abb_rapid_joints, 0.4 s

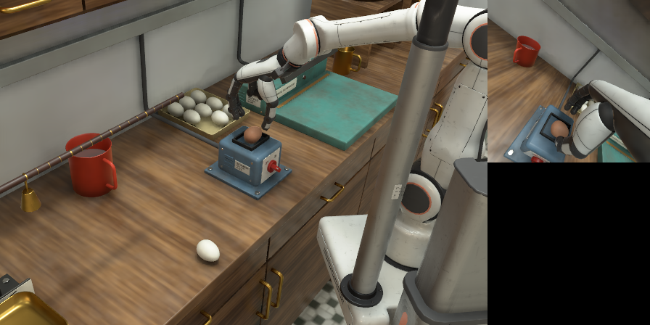R joints -38 -12 126 1 33 -22, 421 328 1036, 0 0 -100, 71 71 0, 66, tips 21 23 177, 34 110 178, 9 110 178, -14 57 94, -30 55 85. Torso joints 487. Camera -759 553 1756, 80 -14 -59, -14 -99 6
MoveAbsJ [-37.7,-12.0,126.4,0.6,33.4,-22.5], vmax, fine, tool0;
g_MoveTo 66.2;
Set_thumb [21.3,22.7,176.6];
Set_index [33.7,110.0,177.9];
Set_middle [9.0,110.5,177.6];
Set_ring [-13.9,56.9,93.6];
Set_little [-30.4,55.5,84.7];
Set_torso [486.5];

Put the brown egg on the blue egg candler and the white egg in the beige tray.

MoveAbsJ [-38.0,-12.2,125.6,-0.5,34.8,-22.0], vmax, fine, tool0;
g_MoveTo 66.0;
Set_thumb [21.3,22.9,176.6];
Set_index [33.6,110.5,177.8];
Set_middle [9.0,110.9,177.7];
Set_ring [-14.0,56.9,93.6];
Set_little [-29.6,55.2,84.3];
